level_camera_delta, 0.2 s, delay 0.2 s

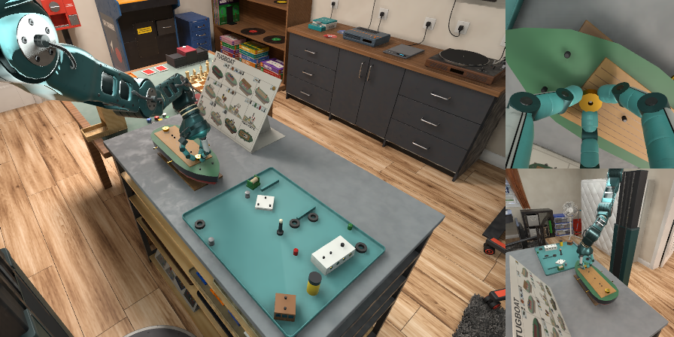R -188 652 883, 0 100 0, -72 0 70, 19, tips 0 -18 152, 16 9 152, -15 9 151. Base. Camera 1586, 0 63 78, 100 0 0

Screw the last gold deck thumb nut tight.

R498500501499431501504t500498500i501501500m499501500 B500500500
